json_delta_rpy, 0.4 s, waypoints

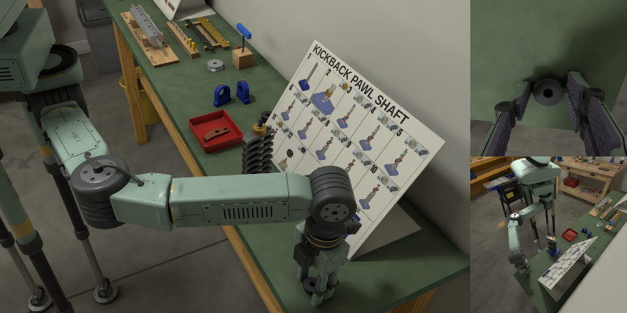R 732 -395 20, 0 0 -100, 46 -89 0, 44. Base. Camera 545 -843 761, 7 74 -67, 100 -9 0

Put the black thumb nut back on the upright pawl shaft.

{"arm": {"position": {"x": 0.0, "y": -0.1, "z": -0.2}, "grip": 0.25}, "base": {"forward": 0.0, "left": -0.2, "turn_left": 0.0}}
